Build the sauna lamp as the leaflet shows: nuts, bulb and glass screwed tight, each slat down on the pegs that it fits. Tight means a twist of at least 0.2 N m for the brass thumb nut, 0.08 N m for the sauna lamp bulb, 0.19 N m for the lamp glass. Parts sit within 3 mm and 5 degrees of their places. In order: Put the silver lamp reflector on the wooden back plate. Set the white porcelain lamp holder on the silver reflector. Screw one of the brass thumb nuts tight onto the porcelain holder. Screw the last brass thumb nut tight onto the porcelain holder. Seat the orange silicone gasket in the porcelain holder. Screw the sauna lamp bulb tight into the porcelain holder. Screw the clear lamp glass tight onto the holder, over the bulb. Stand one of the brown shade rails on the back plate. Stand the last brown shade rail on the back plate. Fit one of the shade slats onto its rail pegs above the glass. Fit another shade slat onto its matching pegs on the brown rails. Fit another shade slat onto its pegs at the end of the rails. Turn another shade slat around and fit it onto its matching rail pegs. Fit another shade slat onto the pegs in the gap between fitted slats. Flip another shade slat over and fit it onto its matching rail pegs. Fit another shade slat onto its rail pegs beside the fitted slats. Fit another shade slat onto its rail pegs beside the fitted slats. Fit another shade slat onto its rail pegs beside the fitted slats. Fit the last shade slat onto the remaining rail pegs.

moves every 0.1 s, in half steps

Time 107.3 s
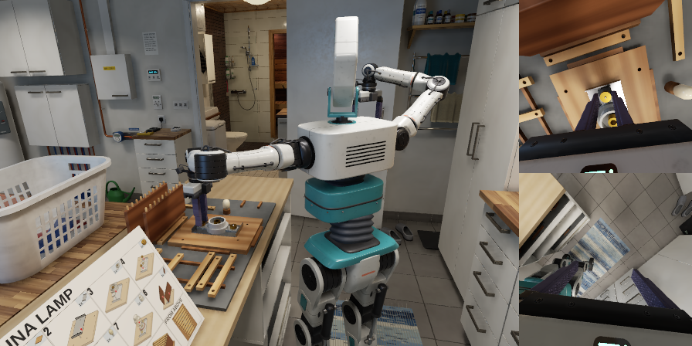C519 R625581652500600500591500541128e682533606 L437645538500600500528500596030e461565468

L500500500500390500500
L500500500500390500500e500500500
L500500500500388500500
L500500500500390500500
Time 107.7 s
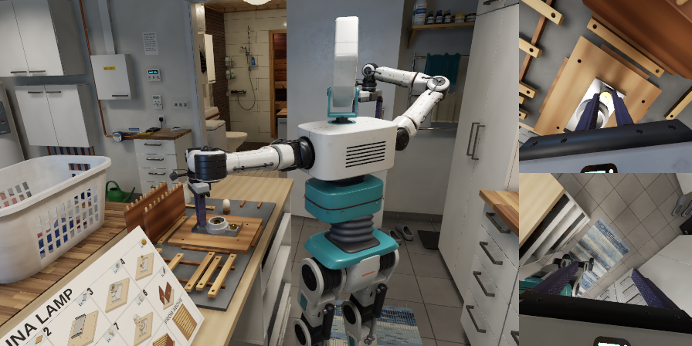C519 R625581652500600500591500541128e682533606 L437645538500600500445500584030e461565468

L500500500500390500500e500500500
L500500500500388500500
L500500500500390500500
L500500500500390500500e500502500
